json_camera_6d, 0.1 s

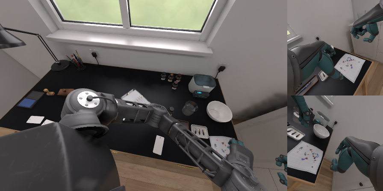R 553 304 396, 13 38 92, 25 -91 34, 10, tips 18 29 106, 18 65 107, 7 44 74, -10 40 66. L 386 267 411, 32 51 80, -60 76 -24, 79, tips 15 0 125, 21 -94 125, 4 -94 125, -12 -95 122. Base. Camera 652, 0 -54 -84
{"right": {"position": [0.553, 0.304, 0.396], "rotation": [-0.960, -0.184, 0.210, 0.249, -0.906, 0.342], "gripper": 0.010, "thumb": [0.018, 0.029, 0.106], "index": [0.018, 0.065, 0.107], "middle": [0.007, 0.044, 0.074], "ring": [-0.010, 0.040, 0.066]}, "left": {"position": [0.386, 0.267, 0.411], "rotation": [0.728, 0.406, -0.552, -0.605, 0.760, -0.239], "gripper": 0.079, "thumb": [0.015, 0.000, 0.125], "index": [0.021, -0.094, 0.125], "middle": [0.004, -0.094, 0.125], "ring": [-0.012, -0.095, 0.122]}, "base": [0.000, 0.000, 0.000]}

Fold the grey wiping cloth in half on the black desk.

{"right": {"position": [0.565, 0.310, 0.390], "rotation": [-0.960, -0.181, 0.215, 0.247, -0.910, 0.333], "gripper": 0.010, "thumb": [0.018, 0.029, 0.106], "index": [0.018, 0.065, 0.107], "middle": [0.007, 0.044, 0.074], "ring": [-0.010, 0.040, 0.066]}, "left": {"position": [0.393, 0.277, 0.405], "rotation": [0.729, 0.394, -0.560, -0.597, 0.765, -0.239], "gripper": 0.080, "thumb": [0.015, 0.001, 0.125], "index": [0.021, -0.094, 0.125], "middle": [0.004, -0.094, 0.125], "ring": [-0.012, -0.095, 0.122]}, "base": [0.000, 0.000, 0.000]}
